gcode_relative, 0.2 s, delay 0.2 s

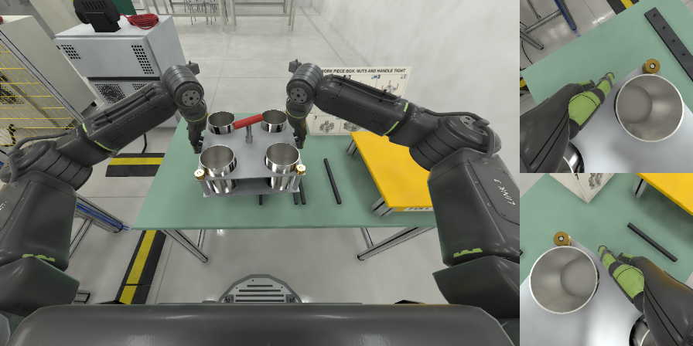R 565 -62 196, 18 60 -78, 22 -79 -57, 0, tips 64 96 80, 23 80 105, 4 84 111, -13 79 106, -32 68 91. L 551 137 198, 26 -57 -78, -10 -82 57, 0, tips 64 -96 80, 23 -80 105, 5 -84 111, -13 -79 106, -32 -68 91. Base. Head 0 52. Camera 108 2 584, 61 0 -79, 0 -100 0

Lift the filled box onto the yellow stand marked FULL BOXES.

T1 G91 G1 X4.8 Y-41.1 Z4.8
T2 G91 G1 X4.3 Y-41.2 Z4.9
